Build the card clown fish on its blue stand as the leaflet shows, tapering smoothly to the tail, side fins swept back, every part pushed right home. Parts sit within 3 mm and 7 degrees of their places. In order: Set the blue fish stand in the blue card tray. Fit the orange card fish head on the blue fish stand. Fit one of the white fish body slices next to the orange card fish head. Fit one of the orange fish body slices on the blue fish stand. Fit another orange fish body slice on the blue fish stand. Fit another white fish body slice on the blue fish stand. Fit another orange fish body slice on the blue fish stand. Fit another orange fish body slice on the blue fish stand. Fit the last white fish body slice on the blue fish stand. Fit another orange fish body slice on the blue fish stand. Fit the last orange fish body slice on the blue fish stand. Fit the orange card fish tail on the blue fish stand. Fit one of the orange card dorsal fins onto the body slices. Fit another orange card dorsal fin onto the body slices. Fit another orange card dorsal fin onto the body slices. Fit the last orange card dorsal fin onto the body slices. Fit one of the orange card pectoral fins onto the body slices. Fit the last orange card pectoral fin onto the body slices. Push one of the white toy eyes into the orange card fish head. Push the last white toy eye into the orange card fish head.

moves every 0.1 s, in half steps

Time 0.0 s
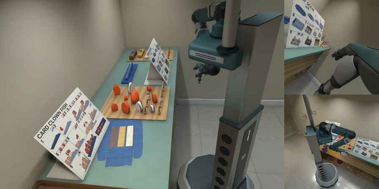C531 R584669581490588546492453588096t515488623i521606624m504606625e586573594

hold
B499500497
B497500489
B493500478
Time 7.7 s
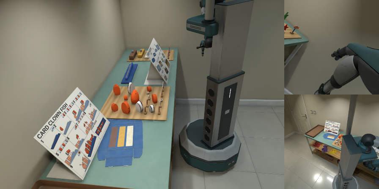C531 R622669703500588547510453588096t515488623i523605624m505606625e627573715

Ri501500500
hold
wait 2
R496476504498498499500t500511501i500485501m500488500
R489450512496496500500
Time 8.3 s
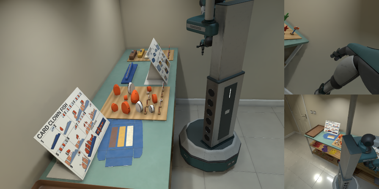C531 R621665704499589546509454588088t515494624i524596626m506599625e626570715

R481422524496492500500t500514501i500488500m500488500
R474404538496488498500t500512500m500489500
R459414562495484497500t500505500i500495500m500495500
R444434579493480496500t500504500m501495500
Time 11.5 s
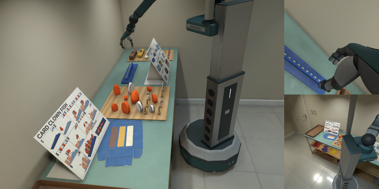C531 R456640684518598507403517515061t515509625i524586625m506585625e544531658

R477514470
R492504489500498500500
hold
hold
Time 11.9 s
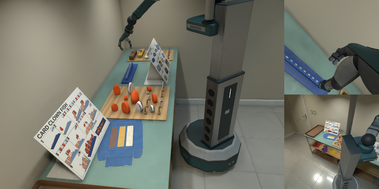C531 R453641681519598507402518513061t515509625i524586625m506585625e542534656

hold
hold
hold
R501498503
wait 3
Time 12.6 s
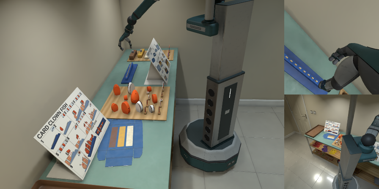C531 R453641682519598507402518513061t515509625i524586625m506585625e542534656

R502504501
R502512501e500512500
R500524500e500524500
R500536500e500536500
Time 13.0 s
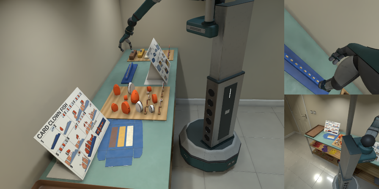C531 R453645682519598507402518513061t515509625i524586625m506585625e542537656

R500546500e500544500
R500552500e500548500
R500542500e500540500
R500536500e500536500
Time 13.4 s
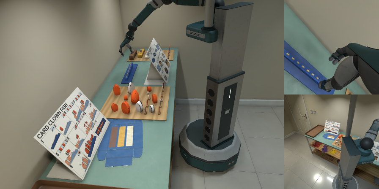C531 R453655682519598507402518513061t515509625i524586625m506585625e542547656

R500534500e503534499
R502538501e500538500
R502536501e500536500
R500538500e500538500
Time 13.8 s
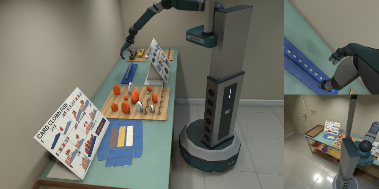C531 R454663682519598507402518513061t515509625i524586625m506585625e542555657

R500536500e500536500
R501534498e500534500
R500532500e500534500
R500534500e500536500
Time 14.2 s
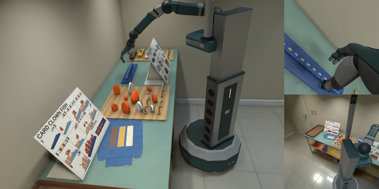C531 R453671682519598507402518513061t515509625i524586625m506585625e542563656

R500534500e500536500
R502538501e500538500
R502536501e500536500
R500528500e503530499
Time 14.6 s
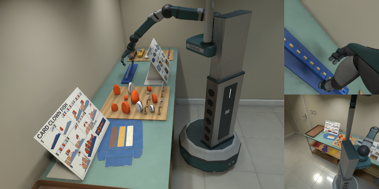C531 R454679682519598507402518513061t515509625i524586625m506585625e542571656

R500514500e503518499
hold
hold
hold
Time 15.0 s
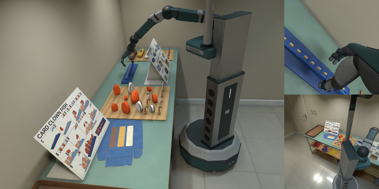C531 R454680682519598507402518513061t515509625i524586625m506585625e542573656

R500502500
hold
R501508498t500511500i500488500m500489500
R500522496t500507500i500497500m500497500
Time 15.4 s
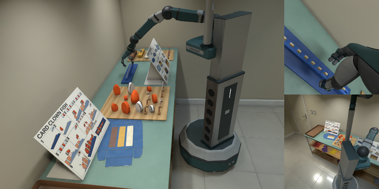C531 R454681681519598507402517513051t515514625i524580626m506580626e542573656

R500536496t500503500i500497500m500497500
R500546496t500503500i500495500m500495500
R499544497i500495500m500495500
R500536500t500504500i500495500m500495500
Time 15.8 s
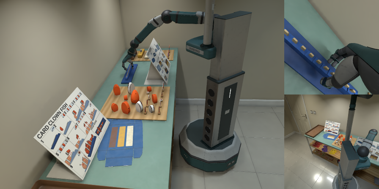C531 R453690681519598507402518513043t515517625i524575626m506575626e541580656

R500524500t500506499i500496499m500497499
Rt501516497i499492499m500492498
Rt500501500i501500500m501500500
Rt500496501i500502501m500502501
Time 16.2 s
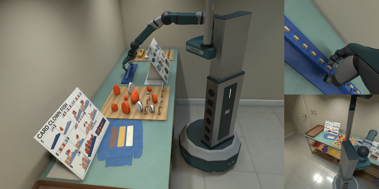C531 R453692681519598507402518513031t516525624i524571625m507571625e540583656

hold
Rt500504500i500495500m500495500
Rm500495500
Ri500494500m500495500
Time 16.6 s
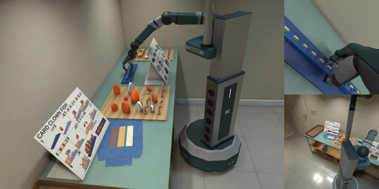C531 R453692681519598507402518513027t515526624i524568626m507569625e540583656

Rt500504500i500494500m500495500
Rt500504500i500494500m500495500
Ri500494500m500495500
Rt500504500i500494500m500495500
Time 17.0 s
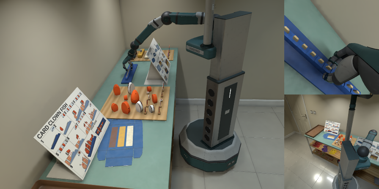C531 R453692681518598507402517513017t516530624i524562626m507563625e540583656

Rt499504500i500499500m500495500
Rt499499500m500494500
Rt500506498i499494498m500497498
R502498501t502518494i498488496m499493496
R502492501t503528489i497484494m499488493
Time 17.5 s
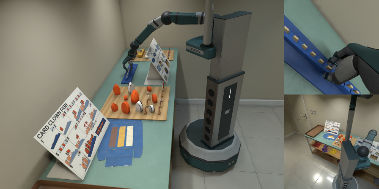C531 R453692681519598507402518513014t515531624i524560626m507560625e540583656

R502482501t503529488i497483494m499487493
R500470500m499487494
R500450496
R499420488500498500500
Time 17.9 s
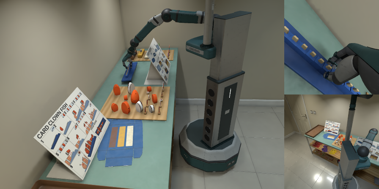C531 R453685680518598507402518513012t515533624i524560626m507560625e541578656

R499402479500496500500m499486493
R498398472500496500500
R502406461500494500500
R502414447500492500500
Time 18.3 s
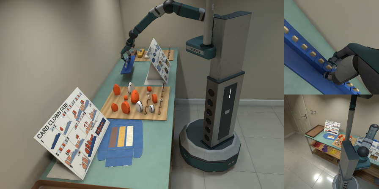C531 R453664673517598508402517509012t515533624i524560626m507560625e545562652

R508426432499488497500
R512442419499486497500
R516458407500486500500
R519470402500484500500
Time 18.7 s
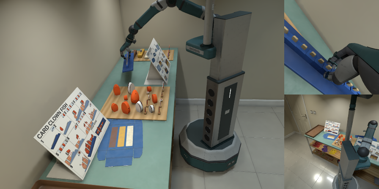C531 R456654655517598510401517498012t515533624i524560626m507560625e549550644

R520478398500484500500
R520482398498484499500
R522486399499484497500
R527488399501482498500
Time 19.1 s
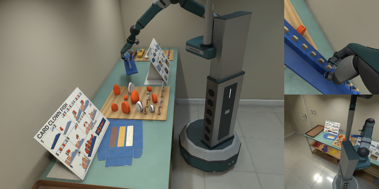C531 R460651634516598512403518486012t515533624i524560626m507560625e552544635

R533490400500482500500
R539490401500484500500
R543492403500484500500
R545492402500482500500t505527489
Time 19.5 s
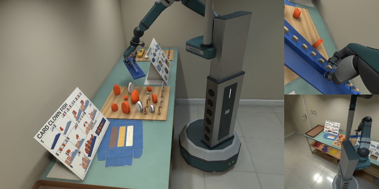C531 R468650613514598514405517473012t515533624i524560626m507560625e556539626

R547492403500482500500
R550494406501482498500
R551496409500482500500
R551500409500482500500
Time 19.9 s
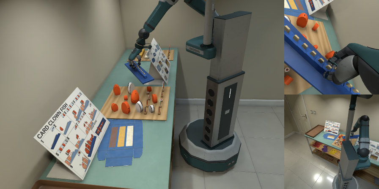C531 R478649593512598516410517460012t516533624i524560626m507560625e560535617

R552498407500482500500
R554496406501480498500
R554494406501480498500
R556494407500480500500
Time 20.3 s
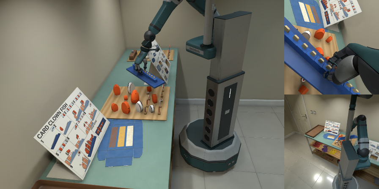C531 R489649574510598518417518447012t516533624i524560626m507560625e565532609

R555494409500480500500
R554494411500482500500
R551496418500482500500
R542496430500484500500
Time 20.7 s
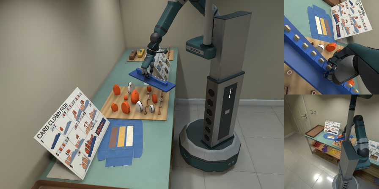C531 R500649556507598519426518436012t516533624i524560626m507560625e570532602

R528496449500490500500
R514496476
R505496494
R503496499500500500500
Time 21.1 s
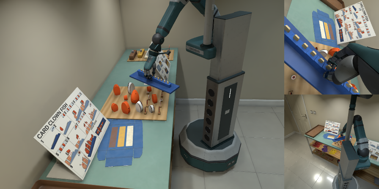C531 R502649551506598519428518433012t516533624i524560626m507560625e571532599

hold
B499500498
R500496500 B494500493
B486500486
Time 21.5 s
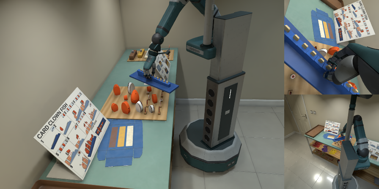C531 R501649553507598519426518435012t516533624i524560626m507560625e571532599

B477500481
B470500478
B463500473
B457500466
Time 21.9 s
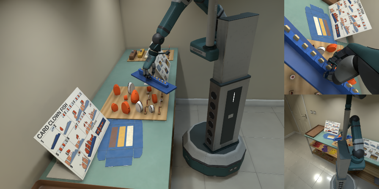C531 R501649553509598518420518443012t516533624i524560626m507560625e575532593

R499496502 B451501458
B446501451
B441501446
R502496501 B437502440
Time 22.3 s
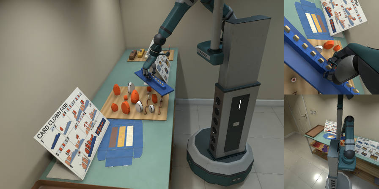C531 R502649552512598516412518457012t516533624i524560626m507560625e581532580

B433502434
B431503431
B430503428
B429504427
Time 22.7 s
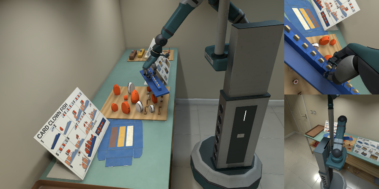C531 R503649552515598514405518476012t517533624i524560626m507560625e586532563

B430504427
B431504428
B432504430
Rt502527489i497483493 B435504433
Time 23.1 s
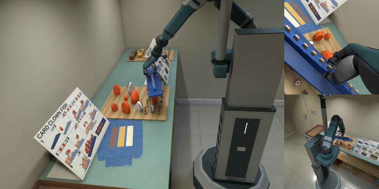C531 R503649553517598510402518497012t516533624i524560626m507560625e586532546

B439503437
B443503442
B448503446
B454502453
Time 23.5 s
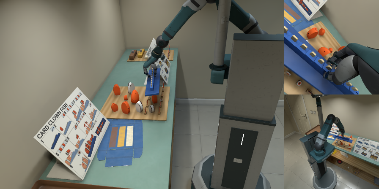C531 R504649554519598507403518514012t515532624i526559626m507560625e584532531

B460502460
B466501466
R500496500 B473501474
B481501481
